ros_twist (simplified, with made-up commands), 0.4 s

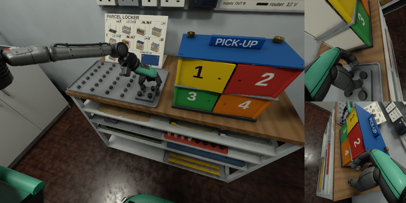R 452 -400 283, 0 0 -100, 50 87 1, 25, tips 15 27 125, 24 67 126, 6 67 125, -10 41 66, -21 39 60. L 564 164 76, 0 0 -100, -44 90 0, 38, tips 15 -20 124, 24 -73 125, 7 -73 125, -10 -40 67, -21 -39 60. Base. Head 15 40. Camera 142 23 479, 64 20 -74, 26 -96 -4

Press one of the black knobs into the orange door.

right_twist: {linear: {x: 0.000, y: 0.000, z: 0.000}, angular: {x: 0.00, y: 0.00, z: 0.00}}
right_gripper: {position: 0.025}
right_thumb: {thumb_x: 0.000, thumb_y: 0.000, thumb_z: 0.000}
right_index: {index_x: 0.000, index_y: 0.000, index_z: 0.000}
right_middle: {middle_x: 0.000, middle_y: 0.000, middle_z: 0.000}
right_ring: {ring_x: 0.000, ring_y: 0.000, ring_z: 0.000}
right_little: {little_x: 0.000, little_y: 0.000, little_z: 0.000}
left_twist: {linear: {x: 0.000, y: 0.001, z: -0.023}, angular: {x: 0.00, y: 0.01, z: -0.02}}
left_gripper: {position: 0.037}
left_thumb: {thumb_x: 0.000, thumb_y: 0.000, thumb_z: 0.000}
left_index: {index_x: 0.000, index_y: 0.000, index_z: 0.000}
left_middle: {middle_x: 0.000, middle_y: 0.000, middle_z: 0.000}
left_ring: {ring_x: 0.000, ring_y: 0.000, ring_z: 0.000}
left_little: {little_x: 0.000, little_y: 0.000, little_z: 0.000}
cmd_vel: {linear: {x: 0.000, y: 0.000}, angular: {z: 0.000}}
head: {pan: 0.00, tilt: 0.00}
